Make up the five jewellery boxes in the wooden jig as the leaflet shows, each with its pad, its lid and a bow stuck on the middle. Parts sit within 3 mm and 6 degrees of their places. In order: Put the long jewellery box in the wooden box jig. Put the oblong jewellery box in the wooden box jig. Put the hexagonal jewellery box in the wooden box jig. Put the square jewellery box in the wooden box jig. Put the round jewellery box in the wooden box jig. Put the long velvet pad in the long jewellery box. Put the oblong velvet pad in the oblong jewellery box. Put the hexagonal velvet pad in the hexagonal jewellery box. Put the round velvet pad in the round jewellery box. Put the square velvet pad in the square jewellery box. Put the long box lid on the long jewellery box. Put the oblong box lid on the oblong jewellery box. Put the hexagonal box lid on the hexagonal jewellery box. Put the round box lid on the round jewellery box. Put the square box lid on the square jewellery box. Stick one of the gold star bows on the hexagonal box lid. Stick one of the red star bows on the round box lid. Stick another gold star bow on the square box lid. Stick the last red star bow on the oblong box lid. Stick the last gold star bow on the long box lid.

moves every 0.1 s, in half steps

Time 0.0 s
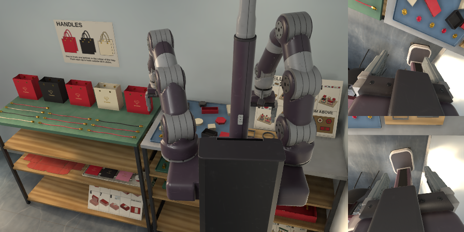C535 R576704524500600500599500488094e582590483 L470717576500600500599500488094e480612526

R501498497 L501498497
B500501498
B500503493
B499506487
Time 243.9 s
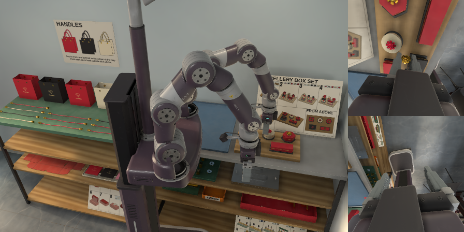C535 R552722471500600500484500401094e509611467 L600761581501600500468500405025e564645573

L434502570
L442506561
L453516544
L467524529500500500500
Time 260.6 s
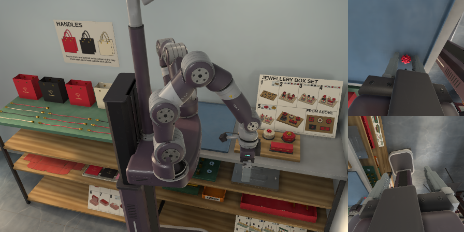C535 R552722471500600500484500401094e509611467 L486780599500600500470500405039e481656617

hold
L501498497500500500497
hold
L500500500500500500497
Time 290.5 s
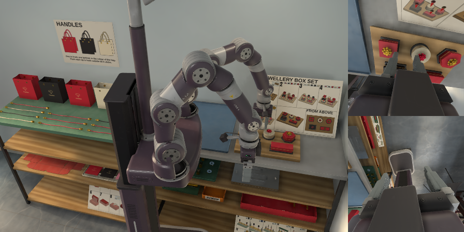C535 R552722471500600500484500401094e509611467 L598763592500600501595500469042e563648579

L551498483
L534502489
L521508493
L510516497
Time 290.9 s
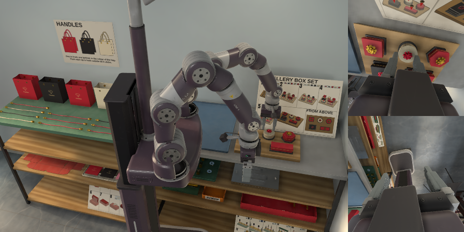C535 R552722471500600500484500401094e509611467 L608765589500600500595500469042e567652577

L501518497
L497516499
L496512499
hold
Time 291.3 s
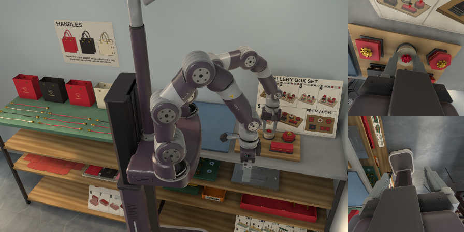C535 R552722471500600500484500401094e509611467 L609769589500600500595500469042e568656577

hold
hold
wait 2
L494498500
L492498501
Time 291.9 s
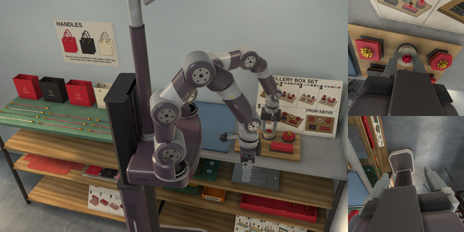C535 R552722471500600500484500401094e509611467 L608769589500600500595500469042e568655577

L494496500
L496496499
L496498499
L496498501
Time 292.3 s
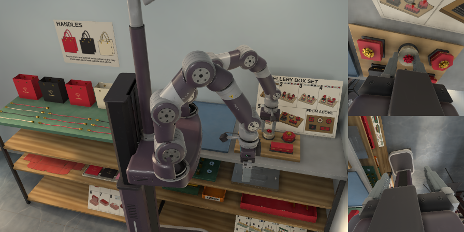C535 R552722471500600500484500401094e509611467 L608769589501600500595500469042e568655577

hold
L497498499
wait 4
L496496499
hold
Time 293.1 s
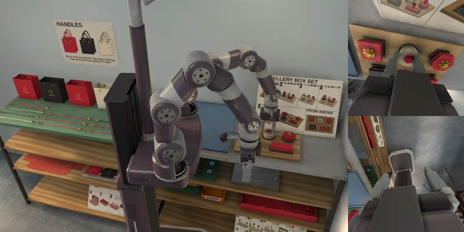C535 R552722471500600500484500401094e509611467 L607769589501600500595500469042e567655577

hold
hold
L503496497
L507492496
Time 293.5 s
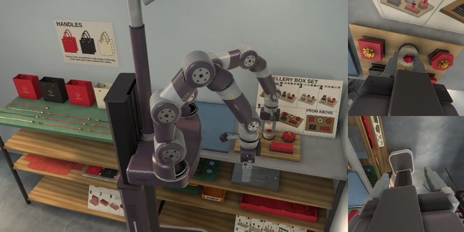C535 R552722471500600500484500401094e509611467 L608768589500600500595500469042e568655577

L503486497
L501480497
L507476496
L517478494
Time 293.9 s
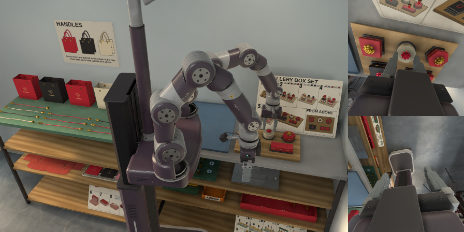C535 R552722471500600500484500401094e509611467 L609764588501600500595500469042e567653577

L534484489
L551492482
L562496476
L563498475
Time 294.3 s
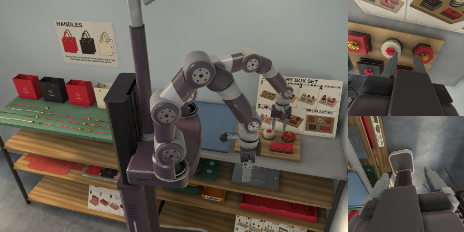C535 R552722471500600500484500401094e509611467 L621763584500600500595500469042e571657574

L560500478
L552502485
L537506490
L521510493
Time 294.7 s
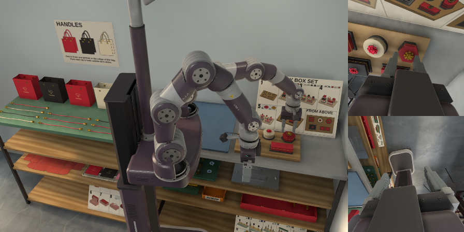C535 R552722471500600500484500401094e509611467 L632764581500600500595500469042e575667571

L509514495
L502516499
L500516500
L499512498
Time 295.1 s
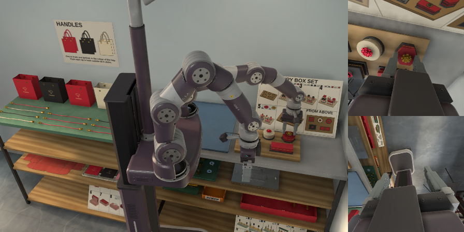C535 R552722471500600500484500401094e509611467 L633768581500600500595500469042e576672571

hold
hold
hold
hold
L496498499
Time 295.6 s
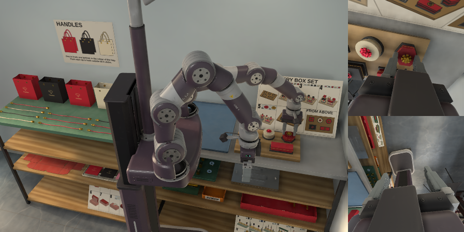C535 R552722471500600500484500401094e509611467 L633769581500600500595500469042e576673571

L492498501
L492498501
L492498501
L494498502
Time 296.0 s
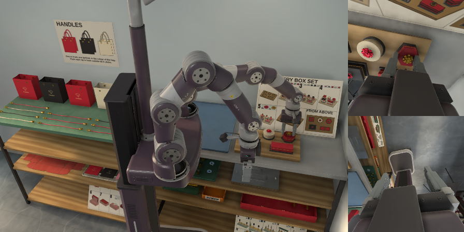C535 R552722471500600500484500401094e509611467 L632769581501600500595500469042e575671571

L496498501
L496498499
L496496499
hold
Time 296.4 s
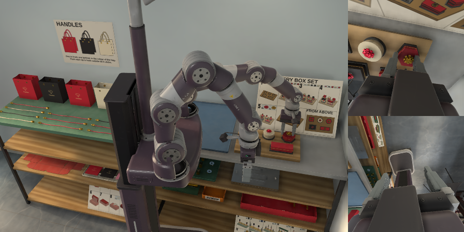C535 R552722471500600500484500401094e509611467 L631769582501600500595500469042e575671571

hold
hold
L501496497
L505492496
L505486496
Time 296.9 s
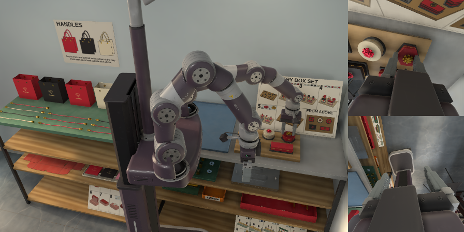C535 R552722471500600500484500401094e509611467 L632768581500600500595500469042e575671571

L500482500
L490472501
L476468504
L451476505
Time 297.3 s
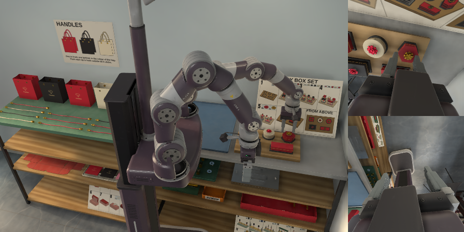C535 R552722471500600500484500401094e509611467 L631764582501600500595499469042e574665571

L426488505
L410494508
L403494512
L401496513
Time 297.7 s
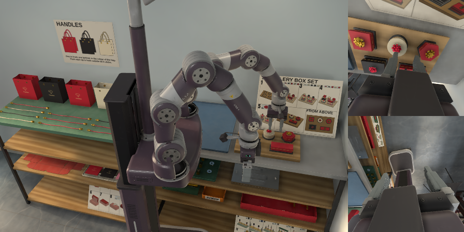C535 R552722471500600500484500401094e509611467 L612762584501600500595499469042e567651573

L399498514
L401500513
L401500513
L399500514
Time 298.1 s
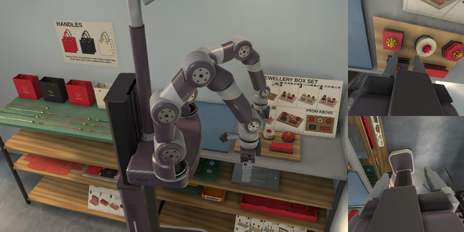C535 R552722471500600500484500401094e509611467 L591762587501600500595499469042e559643577

L397498514
L399498514
L403498512
L406498514
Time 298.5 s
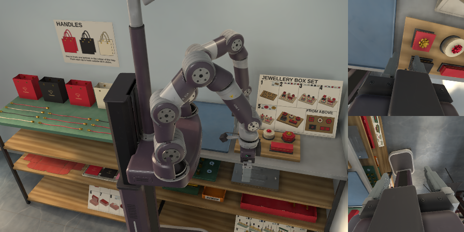C535 R552722471500600500484500401094e509611467 L570762590501600500595499469042e551637582

L406500514
L403500512
Re500498500 L401500511e442496523
L401500511
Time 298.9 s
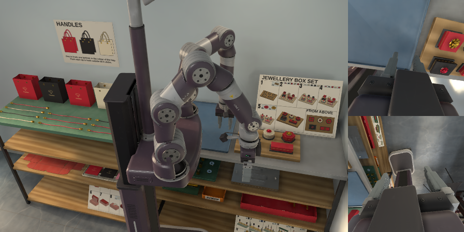C535 R552722471500600500484500401094e509611467 L549762593501600501595499469042e541635588

L401498511e443496537
Re498500501 L402496515e443496544
L402498517
L402498515
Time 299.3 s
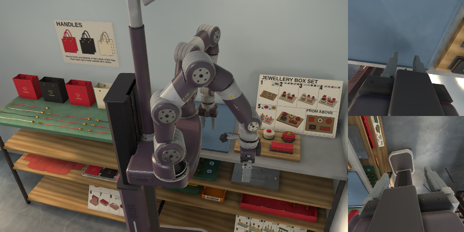C535 R552722471500600500484500401094e509611467 L527762596502600500595498469042e527635597

L402498515
L402500515
L402500515501500504500
L403498512
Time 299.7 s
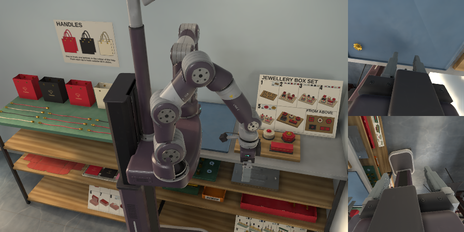C535 R552722471500600500484500401094e509611467 L506762599502600500595498469042e505635605

L405498512
L404498514
L404502516
L414512515
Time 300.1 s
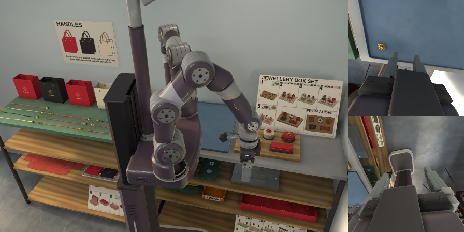C535 R552722471500600500484500401094e509611467 L485762602502600500595498469042e483635604

L428524511
L458536507
L486542502
L498532501
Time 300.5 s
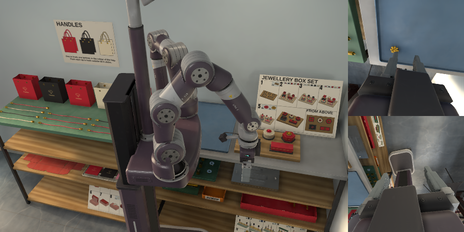C535 R552722471500600500484500401094e509611467 L475768603501600500595499469042e473642606

L500518500
L499508498
L499502498
hold
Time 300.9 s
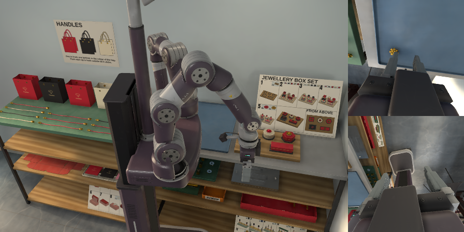C535 R552722471500600500484500401094e509611467 L475772603500600500595500469042e473645607

hold
hold
hold
L502498499
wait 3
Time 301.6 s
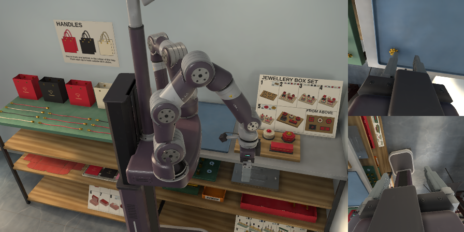C535 R552722471500600500484500401094e509611467 L475772603500600500595500469042e473645607

B496500500
B486500500
B476500500
B475500500
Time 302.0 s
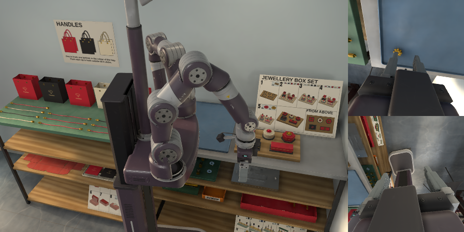C535 R548723472499600500484500401094e503611467 L470772604500600500595500469042e467645608

B485500500
hold
hold
L513498496
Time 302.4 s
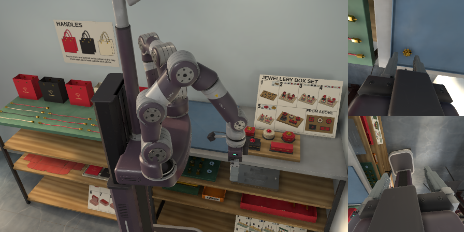C535 R543722472500600500484500401094e500611468 L466772605500600500595500469042e464645609

hold
hold
hold
hold
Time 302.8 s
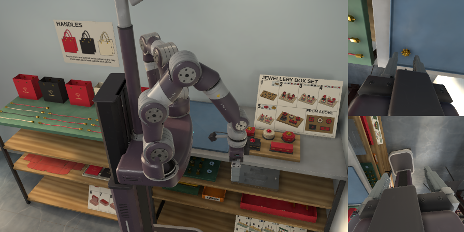C535 R542722472500600500484500401094e500611468 L465772605500600500595500469042e464645609

hold
L504504499
L502510499
L499516498
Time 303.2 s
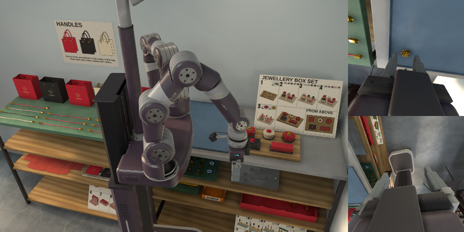C535 R543722472500600500484500401094e500611468 L466773605500600500595500469042e464646609

L499520498
L504520499
L505518496
L501516497
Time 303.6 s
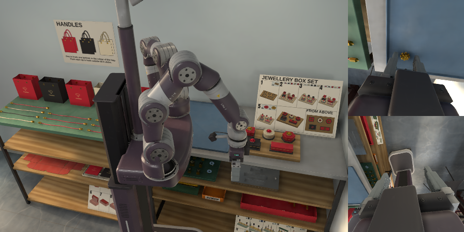C535 R543722472500600500484500401094e500611468 L466778605500600500595500469042e463651611

L500512500
L500506500
hold
hold
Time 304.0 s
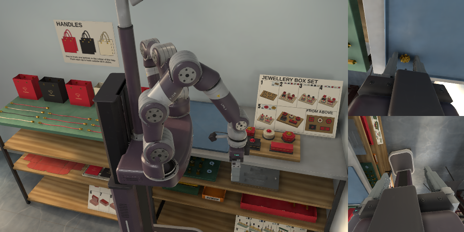C535 R543722472500600500484500401094e500611468 L466780605500600500595500469042e463653612

L501498497500500500495
hold
L499498498500500500495
hold
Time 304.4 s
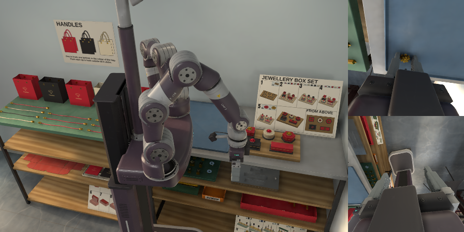C535 R543722472500600500484500401094e500611468 L466780605500600500595500469032e463653612

L499498498500500500495
hold
L501500497500500500495
L502500499
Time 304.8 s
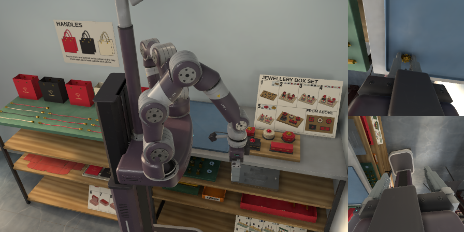C535 R543722472500600500484500401094e500611468 L466780605500600500595500469025e463653612

hold
hold
L499492498500500500495
L499484498
L497470499
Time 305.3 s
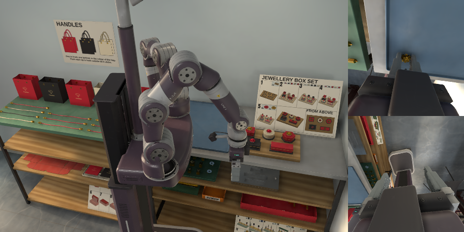C535 R543722472500600500484500401094e500611468 L466778605500600500595500469025e463652611

L497456499
L502440499
L510432497
L538446488500500500500
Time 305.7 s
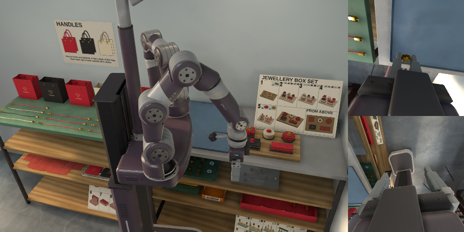C535 R543722472500600500484500401094e500611468 L467766605500600500595500469025e466639606

L569466480
L586484474
L592496472
L594498472
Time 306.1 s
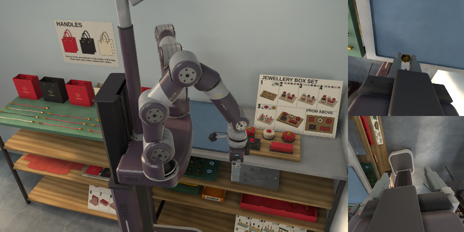C535 R543722472500600500484500401094e500611468 L484762600498600500595501469025e484635606

L594496472
L593498470
L593500468
L591500469
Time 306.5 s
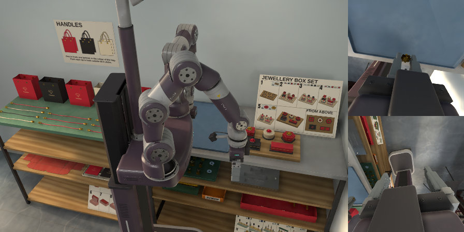C535 R543722472500600500484500401094e500611468 L505761594498600501595502469025e509635602

L589498471
L591498471
L591500471
L589500469
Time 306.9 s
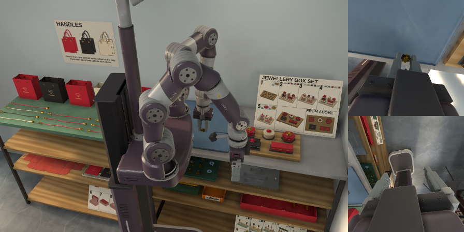C535 R543722472500600500484500401094e500611468 L525761588499600501595501469025e527634589

L589500469
Re500502500 L591500471e554502459
L592498472e552502464
L590498473499502498500e538506462
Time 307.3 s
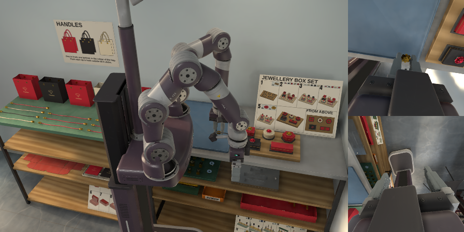C535 R543722472500600500484500401094e500611468 L545762581499600500595501469025e539635579

L590498473e528508462
L590496473
L592494472
L592496472
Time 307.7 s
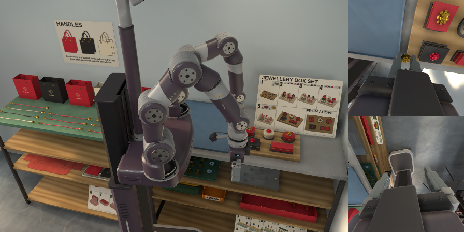C535 R543722472500600500484500401094e499611468 L565761576500600501595501469025e545637571

L592498472
L591500469
L590500467
L592498466
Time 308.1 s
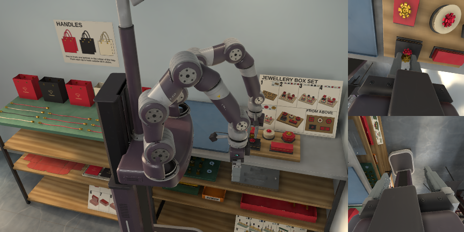C535 R543722472500600500484500401094e499611468 L585761570499600500595501468025e552642566

L590498467
L591500469
L589502471
L582506475
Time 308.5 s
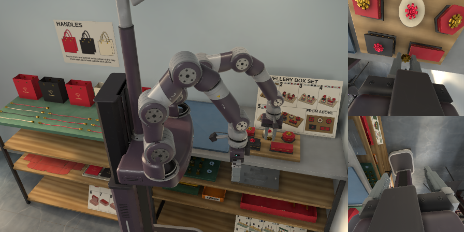C535 R543722472500600500484500401094e499611468 L603761564499600500595501468025e560652561

L573510479
L556516484499502498500
L536522488
L517522493
